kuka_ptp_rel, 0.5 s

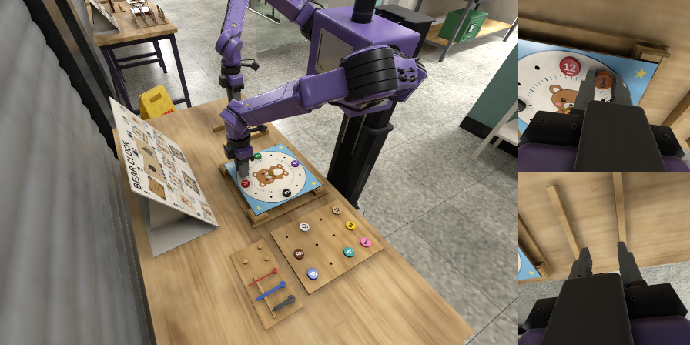R joints 130 28 48 109 99 74 -149, 459 -107 134, 0 0 -100, 17 -99 0, 40. L joints 119 31 42 98 -47 -68 77, 515 178 55, 0 0 -100, 16 -99 0, 26. Torso joints 730. Base. Camera 636 738 646, -21 -65 -73, -95 32 -2

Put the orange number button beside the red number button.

R: PTP_REL {A1 -0.10, A2 -0.11, A3 0.02, A4 -0.22, A5 0.05, A6 0.06, A7 -0.12}
L: PTP_REL {A1 -0.26, A2 -0.23, A3 -0.19, A4 -0.30, A5 -0.02, A6 0.35, A7 -0.27}
L: GRIP(16.6)
